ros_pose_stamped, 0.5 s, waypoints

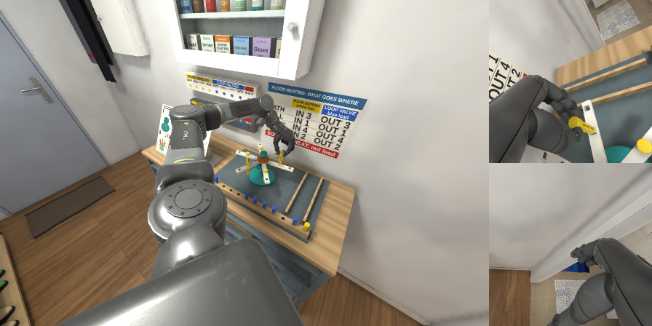R 541 -175 609, -1 0 -100, 100 0 -1, 96, tips 15 -12 123, 21 106 124, 4 106 125, -13 107 122, -28 104 102. L 426 531 201, -1 -5 -100, -74 68 -3, 10, tips 15 -32 124, 23 -57 125, 6 -57 125, -10 -43 56, -22 -42 51. Base. Head 65 40. Camera 28 79 637, 32 69 -65, 90 -43 0
right_pose: {position: {x: 0.5410, y: -0.1755, z: 0.6090}, orientation: {x: -0.706, y: -0.708, z: 0.002, w: 0.002}}
right_gripper: {position: 0.0960}
right_thumb: {thumb_x: 0.0150, thumb_y: -0.0119, thumb_z: 0.1231}
right_index: {index_x: 0.0211, index_y: 0.1056, index_z: 0.1242}
right_middle: {middle_x: 0.0040, middle_y: 0.1062, middle_z: 0.1253}
right_ring: {ring_x: -0.0125, ring_y: 0.1067, ring_z: 0.1216}
right_little: {little_x: -0.0282, little_y: 0.1043, little_z: 0.1022}
left_pose: {position: {x: 0.4257, y: 0.5310, z: 0.2013}, orientation: {x: 0.401, y: -0.915, z: 0.023, w: 0.016}}
left_gripper: {position: 0.0103}
left_thumb: {thumb_x: 0.0148, thumb_y: -0.0319, thumb_z: 0.1243}
left_index: {index_x: 0.0234, index_y: -0.0573, index_z: 0.1254}
left_middle: {middle_x: 0.0062, middle_y: -0.0571, middle_z: 0.1252}
left_ring: {ring_x: -0.0100, ring_y: -0.0426, ring_z: 0.0558}
left_little: {little_x: -0.0219, little_y: -0.0419, little_z: 0.0507}
base: {forward: 0.0000, left: 0.0000, turn_left: 0.000}
head: {pan: 1.131, tilt: 0.706}

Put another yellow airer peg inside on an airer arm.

right_pose: {position: {x: 0.5412, y: -0.1757, z: 0.6089}, orientation: {x: -0.707, y: -0.707, z: 0.001, w: 0.000}}
left_pose: {position: {x: 0.4257, y: 0.5310, z: 0.1953}, orientation: {x: 0.401, y: -0.915, z: 0.023, w: 0.015}}
left_gripper: {position: 0.0000}
left_thumb: {thumb_x: 0.0169, thumb_y: -0.0464, thumb_z: 0.1203}
left_index: {index_x: 0.0216, index_y: -0.0480, index_z: 0.1220}
left_middle: {middle_x: 0.0060, middle_y: -0.0540, middle_z: 0.1241}
left_ring: {ring_x: -0.0101, ring_y: -0.0428, ring_z: 0.0555}
left_little: {little_x: -0.0213, little_y: -0.0414, little_z: 0.0511}
base: {forward: 0.0000, left: 0.0001, turn_left: 0.000}
